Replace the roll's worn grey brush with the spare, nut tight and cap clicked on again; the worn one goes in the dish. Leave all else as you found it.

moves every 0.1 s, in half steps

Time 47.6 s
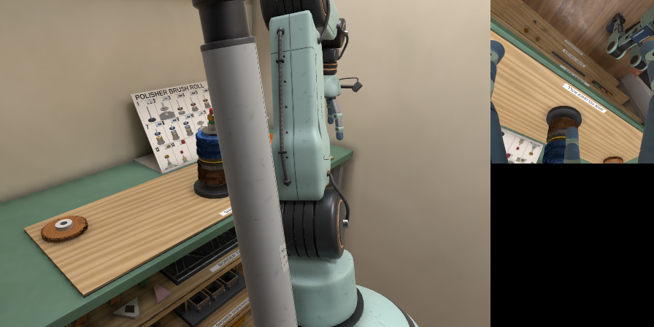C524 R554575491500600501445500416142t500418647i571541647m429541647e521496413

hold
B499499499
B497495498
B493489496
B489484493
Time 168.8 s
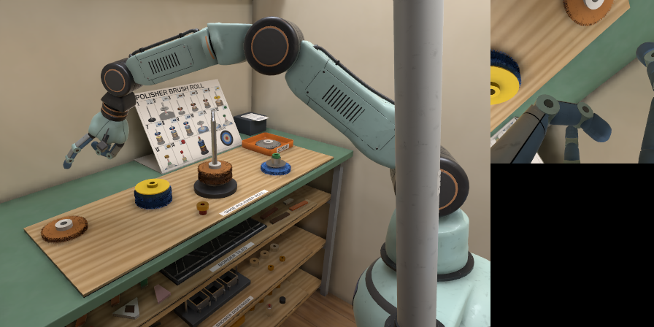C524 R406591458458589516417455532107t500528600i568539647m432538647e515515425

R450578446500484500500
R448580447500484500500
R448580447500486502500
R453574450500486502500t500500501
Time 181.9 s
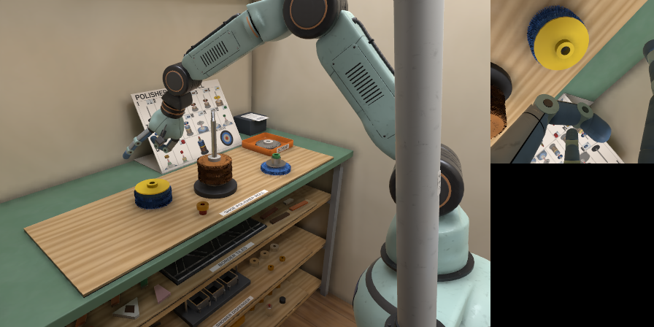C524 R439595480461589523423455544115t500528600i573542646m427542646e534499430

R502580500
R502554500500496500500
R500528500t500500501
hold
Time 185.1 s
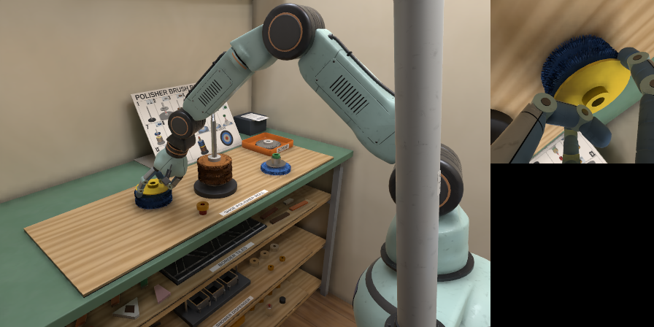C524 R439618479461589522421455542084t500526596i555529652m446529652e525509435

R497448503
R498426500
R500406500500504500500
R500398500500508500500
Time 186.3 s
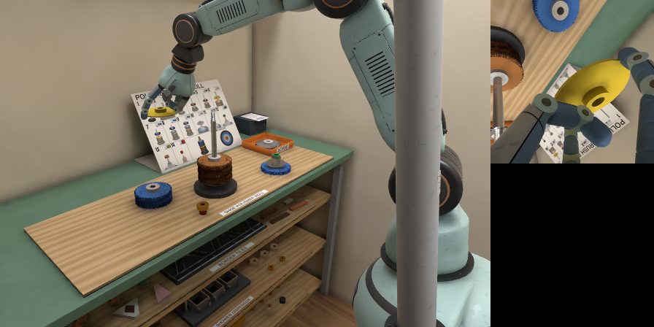C524 R451563485464589528430454554084t500527597i555529652m446529652e547490425

R591480538500510498500
R594494539500510500500
R596500539500508500500
R591502538500508498500
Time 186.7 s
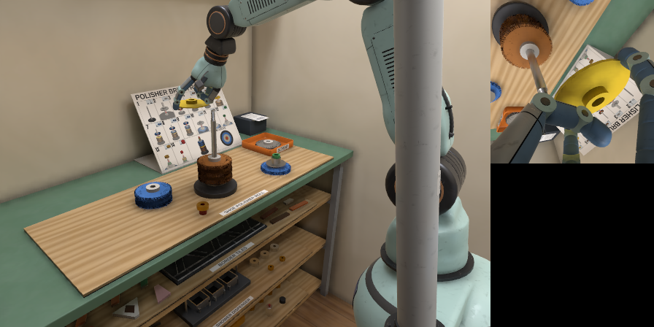C524 R469561492465589530433454559084t500527597i555529652m446529652e559485422

R571504528500506498500
R547504517500504498500
R525502508
hold
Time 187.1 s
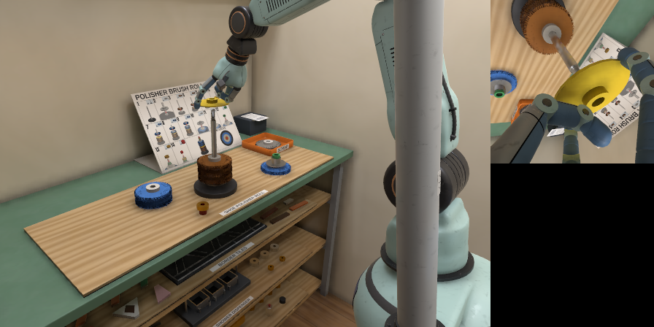C524 R483561498467589531435455561084t500527597i555529652m446529652e563483420

hold
hold
R499512502
R499524502
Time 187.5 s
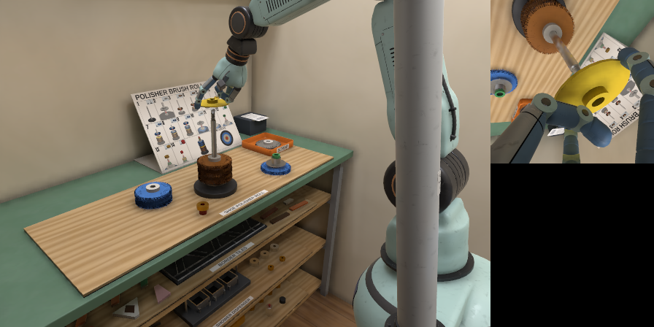C524 R483562498467589531435455561084t500527597i555529652m446529652e563483421

R499530502
R500530500
R502530500
R500530500
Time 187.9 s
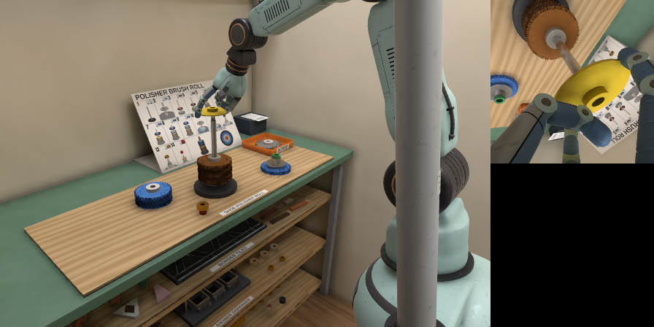C524 R482569499467589531435455561084t500527597i555529652m446529652e561484422

R500530500
R500530500
R500536500
R500544500
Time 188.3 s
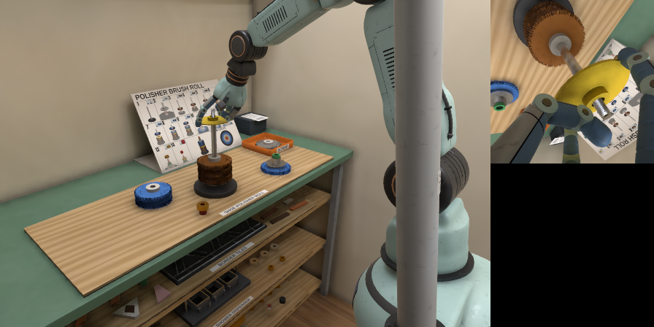C524 R482576499467589531435455561084t500527597i555529652m446529652e559485424

R500560500
R500574498
R500580498
R500578500
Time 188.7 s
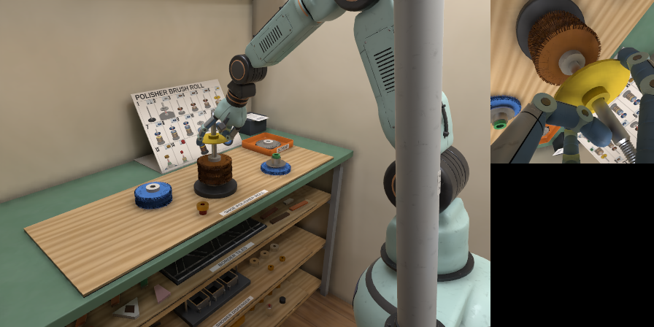C524 R482589499467589531435455561084t500527597i555529652m446529652e555488429

R500562500
R500544500
R501532498
R500522498
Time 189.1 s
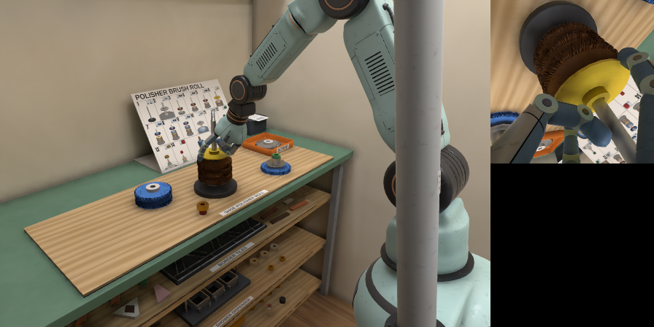C524 R482601499467589531435455561084t500527597i555529652m446529652e550491432

R500510500
hold
hold
Rt500500501i504502500m496502500
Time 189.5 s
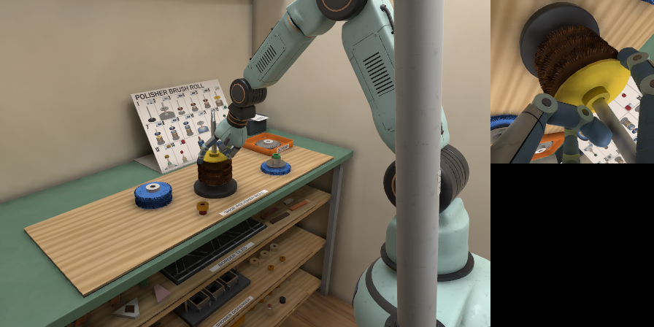C524 R482603499467589531435455561084t500527597i555529652m446529652e550491433

R500500500i502501500m498501500
Rt500500502m499501500
Rt500500502i505503499m495504499
Rt500500501i509506497m491507497
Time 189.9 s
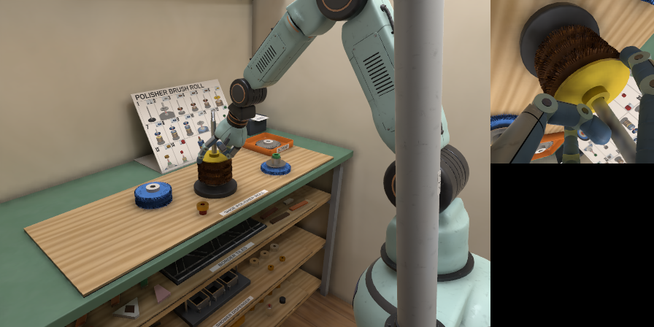C524 R482603499467589531435455561089t500527599i558531651m443531652e550491433

Rt500499498i509507497m491507497
Rt500499498i509507496m490507496
Ri508506496m491506496
Rt500500499i507505497
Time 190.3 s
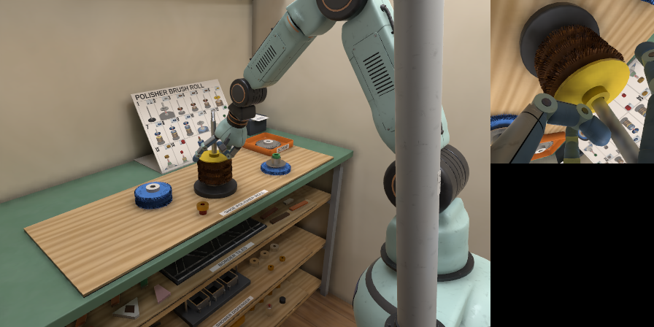C524 R482603499467589531435455561107t500526597i569539647m431539648e550491433

Rm496503498
hold
Rt500500501
R500496500t500502505
R500478500t500502505
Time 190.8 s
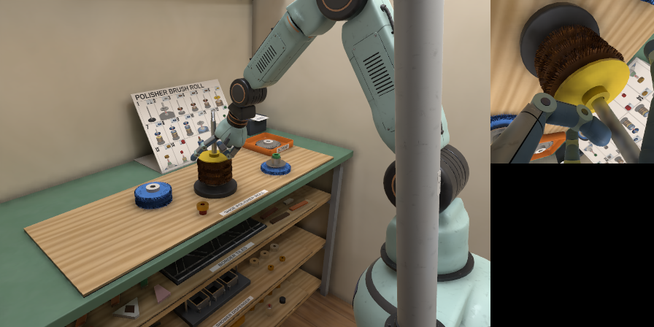C524 R482603499467589531435455561114t500527598i573542645m427542646e550491433

R500454500t500501504
R500426500
R500404500t500500499
R500392500t500500498
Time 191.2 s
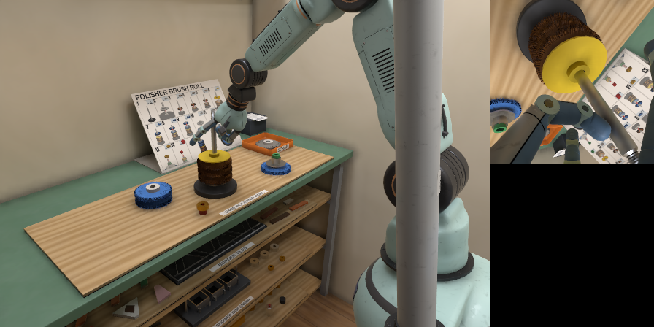C524 R482588498467589531435455561115t500528602i573542646m427542646e556487427

R500392502
R499400502
R498408500
R491420496
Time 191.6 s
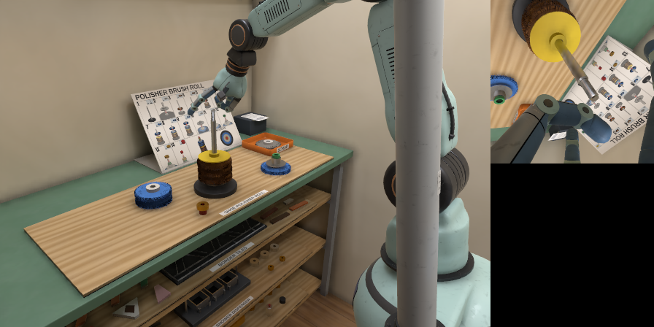C524 R482566498467589531435455561115t500528600i573542646m427542646e562483422

R477438491t500500501
R450464481500496500500
R425484469500494500500t500500501
R409498462500492500500t500500501
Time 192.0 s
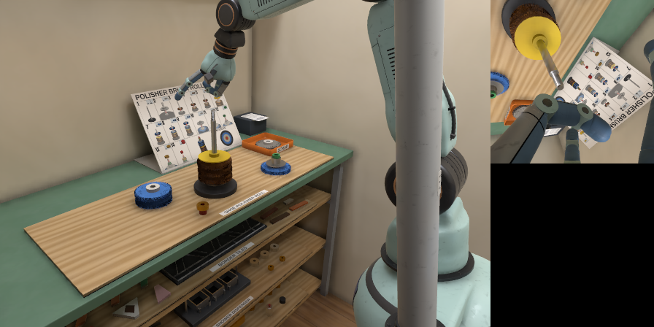C524 R473557494467589530434455560115t500528601i573542646m427542646e559484422

R401504458500490500500t500500502
R401516458500490502500t500500501
R406530459500490502500
R417552464500488502500t500500498
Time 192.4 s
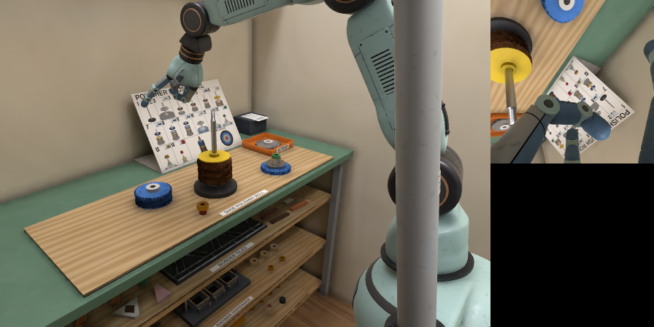C524 R452560485465589528429455555115t500528602i573542646m427542646e548489425

R429572470500488502500t500500497
R450588479500488502500
R468600487500488502500
R486608495499490502500
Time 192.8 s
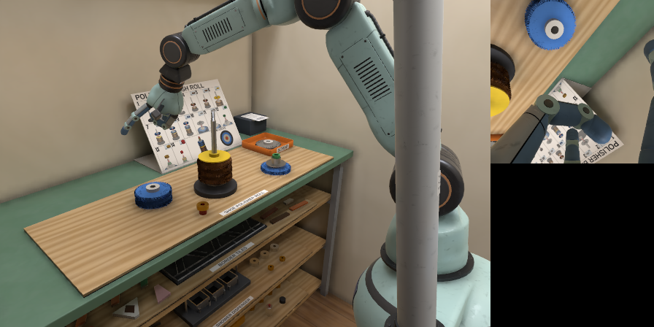C524 R440578479462589525425455548115t500528599i573542646m427542646e537496428

R498608499498492500500t500500501
R502606500500492500500
R502602500500492500500t500500502
R502582500500492502500
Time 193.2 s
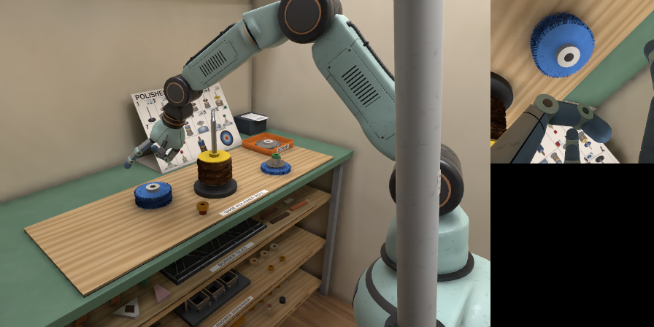C524 R439599479461589523422455545115t500528600i573542646m427542646e531502432

R502556500t500500502
R502528500500498500500
hold
hold
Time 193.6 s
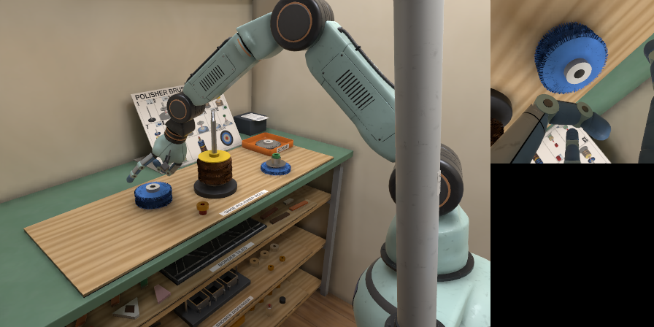C524 R439609479460589521421455542115t500528603i573542646m427542646e528505433

Rt500500498
R500502500t500499499
R500518502t500498499
R500538502t500499498
R500552502t500499497
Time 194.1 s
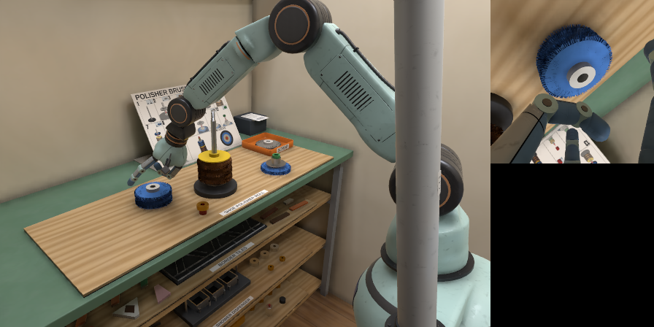C524 R439613480460589521421455542114t500527601i573542646m427542646e527507434

R502558501t500500497
R502550500
R500534500
R500518500
